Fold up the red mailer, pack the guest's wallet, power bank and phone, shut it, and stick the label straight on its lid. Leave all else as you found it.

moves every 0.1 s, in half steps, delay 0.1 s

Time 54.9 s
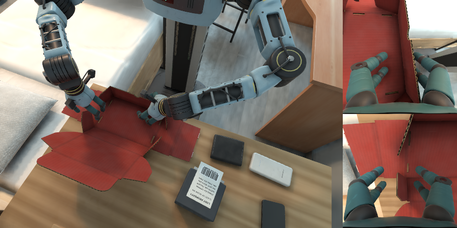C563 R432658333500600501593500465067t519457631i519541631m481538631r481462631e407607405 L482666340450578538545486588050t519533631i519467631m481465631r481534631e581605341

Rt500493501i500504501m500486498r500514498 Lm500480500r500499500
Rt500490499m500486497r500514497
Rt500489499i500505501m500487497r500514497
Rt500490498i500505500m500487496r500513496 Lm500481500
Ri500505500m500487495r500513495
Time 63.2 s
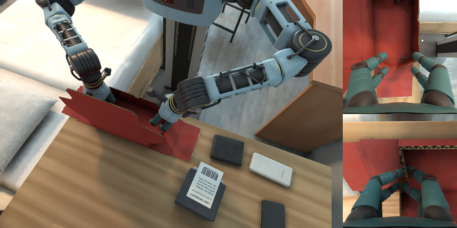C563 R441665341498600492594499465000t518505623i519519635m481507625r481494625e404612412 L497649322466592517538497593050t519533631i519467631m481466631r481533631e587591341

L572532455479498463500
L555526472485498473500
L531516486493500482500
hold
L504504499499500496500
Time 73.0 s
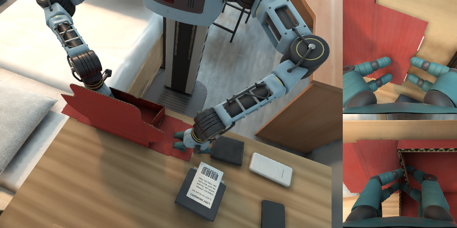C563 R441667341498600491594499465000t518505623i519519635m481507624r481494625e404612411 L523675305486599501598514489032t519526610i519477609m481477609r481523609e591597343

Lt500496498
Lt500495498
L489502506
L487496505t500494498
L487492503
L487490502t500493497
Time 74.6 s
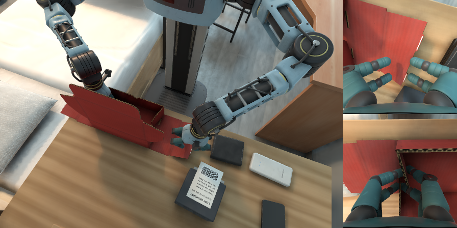C563 R441667340497600491594499465000t518505623i519519635m481507624r481493625e404612412 L521667306486599501598514488031t519524609i519477609m481477609r481523609e591594343

L453470519
L454468517t500499500e475482491
L453470519t500505502
L449474520t500507502
L465472520500502500500
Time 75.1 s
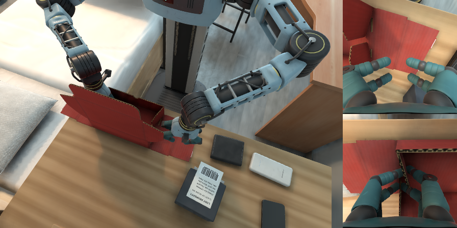C563 R441667340498600491594499465000t518505623i519519635m481507624r481493625e404612412 L511661310486599501598514489026t519519608i519477609m481477609r481523609e587592341

L490464518500508502500t500503501
L531466508501518506500
L567476493504526511500
L592492480505532515500
L602504472506536520500
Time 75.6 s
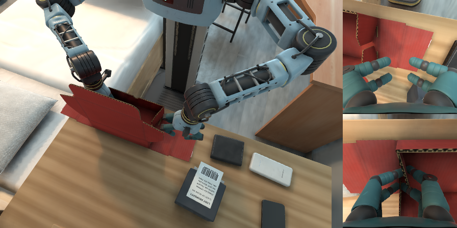C563 R441667340498600491594499465000t518505623i519519635m481507624r481493625e404612411 L515655311483598503596518480030t519523609i519477609m481477609r481523609e590590342

L582518476507530524500
L553532482510520531500
L525534489511508527500e525516515
L509524494507502518500e513512509
Le505500503
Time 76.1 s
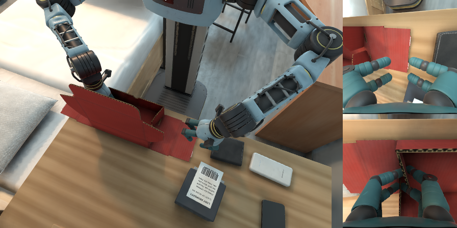C563 R441667340498600491594499465000t518505623i519519635m481507624r481493625e404612412 L527660308467593512587536466030t519523609i519477609m481477609r481523609e602594348

hold
L500500500
hold
hold
L497508495498492491500
L496518491495482483500
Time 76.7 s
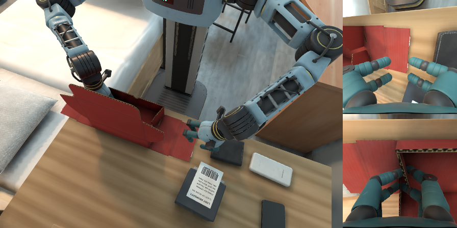C563 R441667340498600491594499465000t518505623i519519635m481507624r481493625e404612411 L527660307464593513586538467030t519523609i519477609m481477609r481523609e603594348

L493530486493470472500
L491538484493462466500
L489548485492466468500
L488554489493472476500
L487552495495484485500
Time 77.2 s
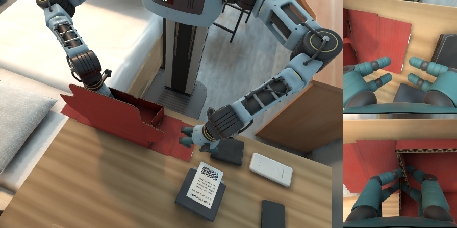C563 R441667340498600491594499465000t518505623i519519635m481507624r481493625e404612411 L526666305480598504596521483030t519523609i519477609m481477609r481523609e597594345

L488546500
L491536502
L495526503
hold
hold
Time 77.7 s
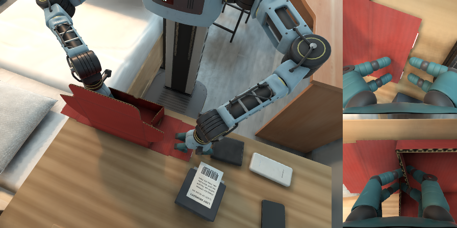C563 R441667340498600491594499465000t518505623i519519635m481507624r481493625e404612411 L524675304486599501598514489030t519523609i519477609m481477609r481523609e592597343

hold
L493504503
L487504503
L483504505r500501501
L482504507
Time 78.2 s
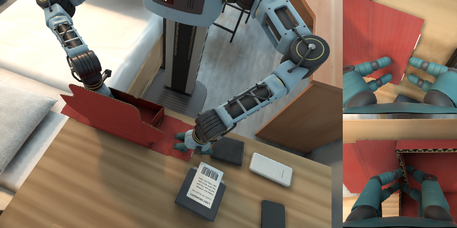C563 R441667340498600491594499465000t518505623i519519635m481507624r481493625e404612411 L523676305486599501598514489030t519523609i519477609m481477609r481523609e591597343

L482504509
L482506509t500500501
L484506509
Lt500498500
Li500502500m500502500r500498499
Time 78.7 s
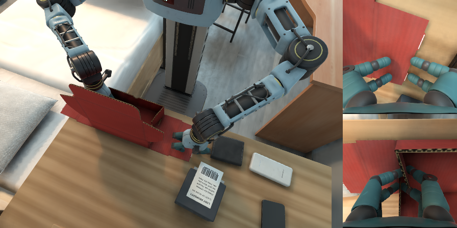C563 R441667340497600491594499465000t518505623i519519635m481507624r481493625e404612411 L522675305487599501598513489032t519526610i519477609m481477609r481523609e590597342

L486508507t500496498i500505498m500505498r500495497
Lt500494497i500507497m500507497r500492496
hold
Lt500497500i500496502m500496502r500503502
Lr500505502
L486504507t500497500r500506503
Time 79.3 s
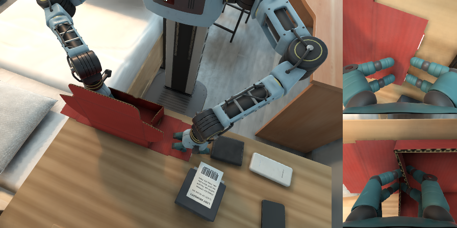C563 R441667340497600492594499465000t518505623i519519635m481507624r481493625e404612412 L522676305487599501598513488026t519525609i519483607m481483607r481519607e590597342

L489504506r500503501
L489502506t500495499i500499500
L488500508r500499500
L488496508t500494498
L488492508
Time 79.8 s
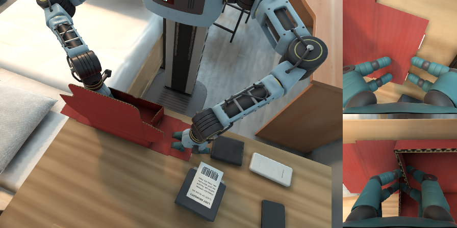C563 R441667340497600492594499465000t518505623i519519635m481507624r481493625e404612412 L521675305487599501598513488033t519526611i519477609m481477609r481524609e590597342

L491490506t500492497
L489486504t500491496
L489484504
L489482504t500490495
L489482506t500489494
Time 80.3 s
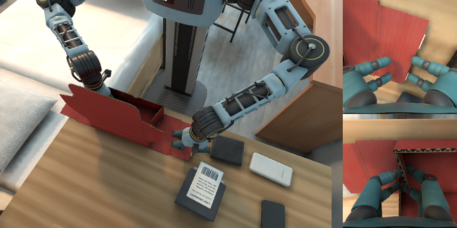C563 R441667340497600492594499465000t518505623i519519635m481507624r481493625e404612412 L521673306486599501598514488034t519527611i519477609m481477609r481523609e590596342

L487482505t500489494
L485486505t500489494
Lt500489495
Lt500489495
hold
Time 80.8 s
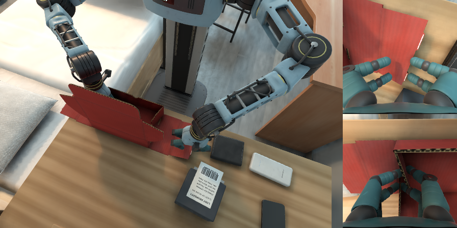C563 R441667340497600492594500465000t518505623i519519635m481507624r481493625e404612412 L521670306486599501598514488032t519525609i519477609m481477609r481523609e591595342

Lt500489495
Lt500488495
hold
L485496505
L482490507
L478482510t500488495
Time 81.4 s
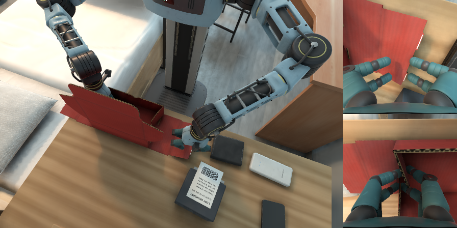C563 R441667340497600492594500465000t518505623i519519635m481507624r481493625e404612412 L521670306486599501598514488031t519524609i519477609m481477609r481523609e591595342

L473478511
L467472514e489484496
L460470516
L453470519
L447474522t499491497
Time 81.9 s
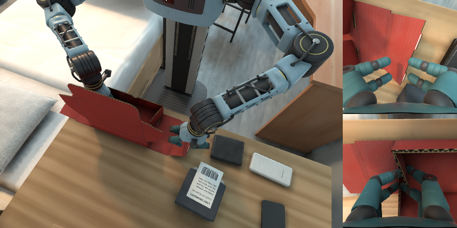C563 R440667340497600492594500465000t518505623i519519635m481506624r481492625e404612412 L518664307486599501598514488028t519521607i519477609m481477609r481523609e589592342

L440482523t499493498
L440488523t500496499
L465482521500502502500t500499500
L497472516499508504500t500502501
R502514500 L536472505500520508500t500505502
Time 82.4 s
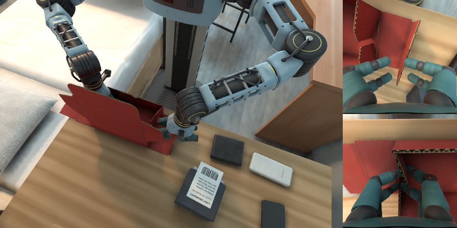C563 R440667340498600491594499465000t518505623i519519635m481506624r481493625e404612411 L508659311487599502598514489021t518514606i519477609m481477609r481523609e584591340

L567480491502528513500t500507502
L588496481505534517500t501507502e574504527
L593508476506534522500
L571522480509526528500
L546532487510516531500t500501500
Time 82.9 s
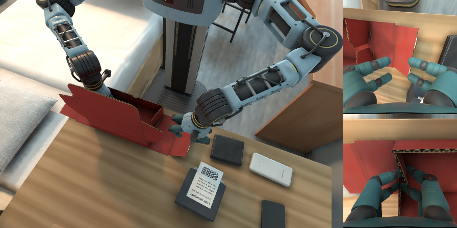C563 R440667340498600491594499465000t518505623i519519635m481506624r481493625e404612411 L520656310478597506593523471029t519522609i519477609m481477609r481523609e596591345

L522528492509506524500
hold
hold
hold
L500502500
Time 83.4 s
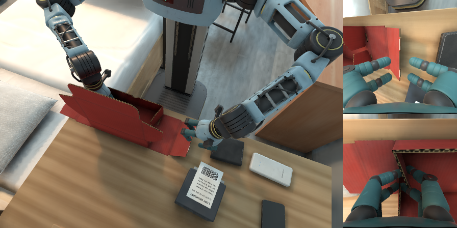C563 R440667340498600491594499465000t518505623i519519635m481506624r481493625e404612411 L526660308465593513587538467030t519523609i519477609m481477609r481523609e602594348

hold
L493516503501500506500t500499500i500502499m500502499r500498499
L480542508505500515500t500497498i500505497m500505497r500494497
L465558513508500520500t500499499i500502499m500502499r500498499
L454556517t500497499i500505498m500505498r500495498
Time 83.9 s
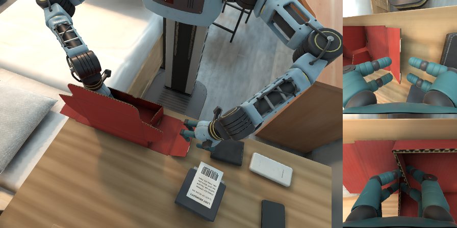C563 R440667340498600491594499465000t518505623i519519635m481506624r481493625e404612411 L524664309461591514585542468026t519522608i519479608m481479608r481520608e602596348

L458540516t500500501i500500501m500500501r500500501
L473522511t500498500i500503500m500503499r500497499
Lt500501501i500498502m500498502r500503502
L496504501
hold
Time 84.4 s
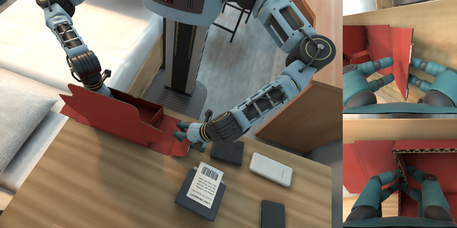C563 R440667340498600491594499465000t518505623i519519635m481506624r481493625e404612411 L518670311456588516583547469023t519520608i519481608m481481608r481519608e599600347

hold
Lt500495500i500505500m500505500r500495500
Li500505500
Li500505500m500505500r500495500
Lt500495500i500505500m500505500r500495500
Lt500495500i500505500m500505500r500495500
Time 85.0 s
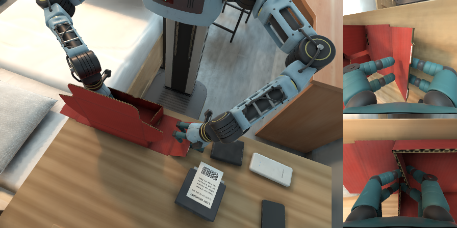C563 R440667340498600491594499465000t518505623i519519635m481506624r481493625e404612411 L517670311456588516583547469017t519517609i519484609m481484609r481517609e599600347

Li500505500m500505500r500495500
Lt500495500i500505500m500505500r500495500
Lt500495500i500505500m500505500r500495500
Lt500495500i500505500m500505500r500495500
Lt500501500i500505500m500503500r500495500
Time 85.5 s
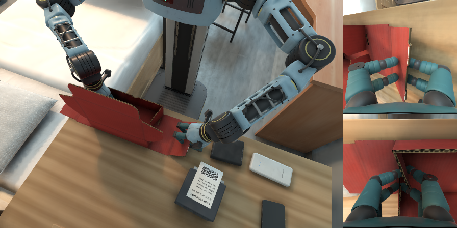C563 R440667340498600491594499465000t518505623i519519635m481506624r481493625e404612411 L517670311456588516583547469003t519510609i519491609m481491609r481510609e599600347

Lt500497497i500506496m500506495r500494495
Lt500492493i500511489m500512489r500488489
Lt500488490i500515484m500516484r500484483
Lt500490491m500515486r500485485
Lt500491492i500515486
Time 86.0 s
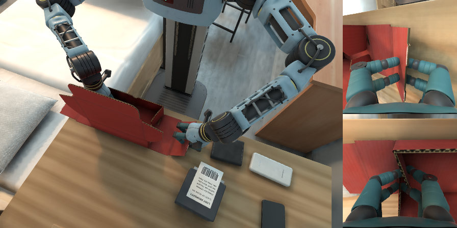C563 R441667340498600491594499465000t518505623i519519635m481506624r481493625e404612411 L517670311456588516582547469000t519508608i519493608m481493608r481507609e599600347

L504502499500500500500t500492493r500486487
hold
hold
L493488503496500489500
L480474508491500476500e473470482
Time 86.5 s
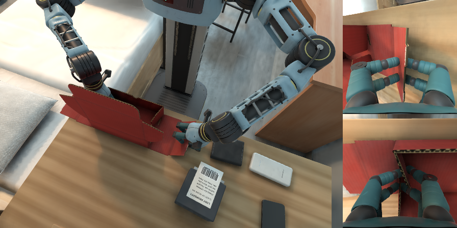C563 R441667340498600491594499465000t518505623i519519635m481506624r481493625e404612411 L517670311455588516582548469000t519507607i519493608m481493608r481507608e599600347

L467454514484500460500e451454472
L458440518480500447500e428438465
L453432521476500438500e402438462
L451430521474500436500t500493496m500513488r500487489e382436466
L445430521475500440500
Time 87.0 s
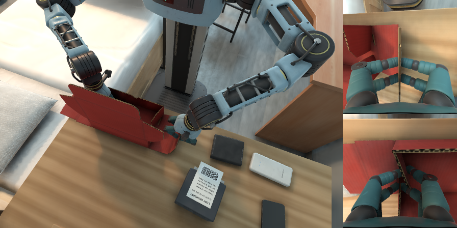C563 R441667340498600492594499465000t518505623i519519635m481506624r481493625e404612411 L512662314480598508591522466000t519506606i519494608m481494607r481506607e589592342

L438436524478500447500
L429446526481500453500
L425458528485502462500
L427472526488502471500
L436482524492502478500
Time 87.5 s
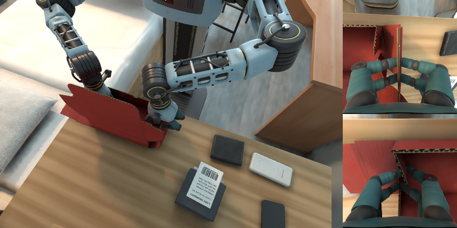C563 R441667340498600491594499465000t518505623i519519635m481506624r481493625e404612411 L500650318516599494592483466000t519506606i519494608m481494608r481506607e564583338

L456490516495500487500
L476496509
hold
hold
hold
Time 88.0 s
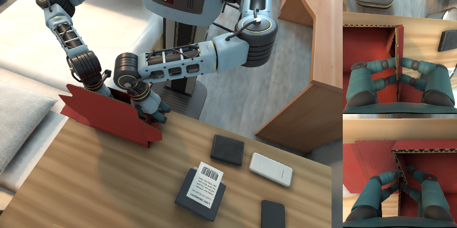C563 R441667340498600491594499465000t518505623i519519635m481506624r481493625e404612411 L492648321526596490590473467000t519506606i519494608m481494608r481506607e551582340

L522490490507502518500t500495497i500511489m500511490r500490492
L551480482513502537500t500498499i500504497m500504497r500496498e613496484
L585468474521500555500t500501500i500499500m500499500r500501500e675500491
L610464471525500566500t500503500i500497500m500497500r500503500e706514509
L625472468527500569500t500505499i500495499m500495499r500505499e712530533
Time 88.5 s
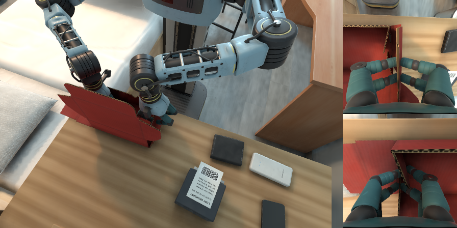C563 R440667340498600491594499465000t518505623i519520635m481506624r481493625e404612411 L498646319510599495593489465000t519507607i519492609m481492609r481507608e565581339

L631488465525500566500t500516501i500483500m500482500r500517500e697538554
L630514461522500562500t500519505i500481503m500481503r500519504
L621540457519500555500t500514505i500485503m500485503r500515504
L595572464517498548500i500493502m500493502
L566596475514498540500
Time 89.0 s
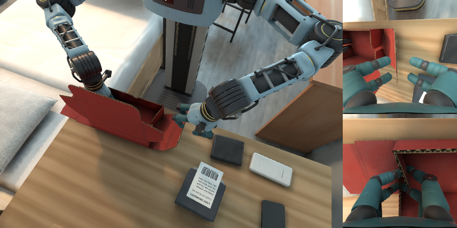C563 R441667340498600491594499465000t518505623i519520635m481507624r481493625e404612411 L521645312466593512587536466035t519526611i519475611m481475611r481525610e602589348

L537608487512498531500i500499501
L515600497509500524500
L488572508508500520500
L466544516506500520500e489522496
L444522523507498524500e485518493
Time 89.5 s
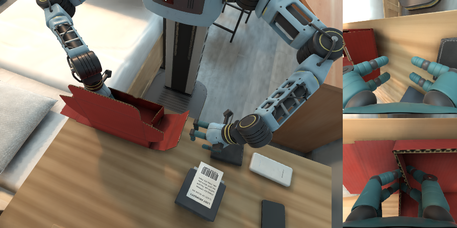C563 R441667340497600491594499465000t518505623i519520635m481507624r481493625e404612411 L528663309446582520576558471038t519527612i519472612m481473611r481527611e607599352

L431514529509498526500
L423506529511498529500
L421498529511500529500
L420486524512500531500
L418478520512500533500
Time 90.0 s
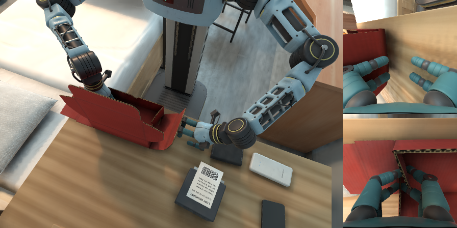C563 R441667340497600491594499465000t518505623i519520635m481507624r481493625e404612411 L515666314432570525565572475039t519527612i519472612m481473611r481527611e604603350

L417472518510500531500
L415470517509500524500e462518484
L414468523505498513500
L414468530500500502500
L429472530495500487500m500499501
